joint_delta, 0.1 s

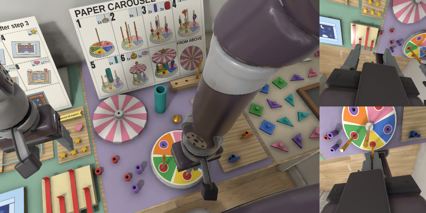R joints -39 26 61 91 1 3 38, 278 -12 927, 0 0 -100, 0 -100 0, 7. L joints 15 30 24 112 1 14 -16, 380 274 1023, 0 -1 -100, 0 -100 1, 60. Torso joints 877. Base. Camera 149 109 1469, 49 -16 -86, -31 -95 0

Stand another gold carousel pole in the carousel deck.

R498510501493498496504493 B500500500
